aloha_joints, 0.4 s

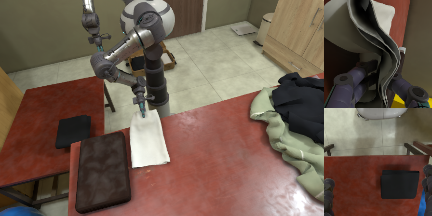R joints 138 3 39 122 -51 -35 -15, 253 -50 961, 0 0 -100, 0 100 0, 83, tips 0 -50 96, 8 49 97, -8 49 97. L joints 74 7 13 117 -111 -90 38, 137 307 804, 10 91 -41, 5 41 91, 0, tips 0 8 98, 8 -4 98, -8 -3 98. Torso joints 358. Camera 167 888 1472, -14 -66 -74, -95 29 -8
[1.297, 0.115, 0.222, 2.044, -1.932, -1.567, 0.664, 0.00, 0.000, 0.008, 0.098, 0.008, -0.004, 0.098, -0.008, -0.003, 0.098, 2.407, 0.051, 0.673, 2.134, -0.895, -0.611, -0.267, 1.00, 0.000, -0.050, 0.096, 0.008, 0.049, 0.097, -0.008, 0.049, 0.097, 0.358]

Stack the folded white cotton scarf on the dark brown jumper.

[1.613, 0.272, 0.030, 2.366, -2.131, -1.499, 0.680, 0.00, 0.000, -0.017, 0.081, 0.008, 0.016, 0.086, -0.008, 0.016, 0.086, 2.405, 0.049, 0.672, 2.133, -0.896, -0.609, -0.266, 1.00, 0.000, -0.050, 0.096, 0.008, 0.049, 0.097, -0.008, 0.049, 0.097, 0.359]
